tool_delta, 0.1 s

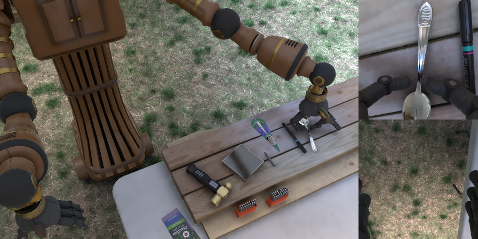R -317 799 278, 0 100 0, 91 0 42, 126, tips 0 -75 145, 23 74 147, 0 74 147, -23 74 147. L 454 915 676, 7 98 -16, -99 5 -12, 17, tips 0 18 129, 23 -102 129, 0 -17 131, -23 -102 129. Camera 1713, 0 79 62, 100 0 0

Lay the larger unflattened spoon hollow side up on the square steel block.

R500500500 L500500500500500500497t500497500i500501501m500503500r500501501
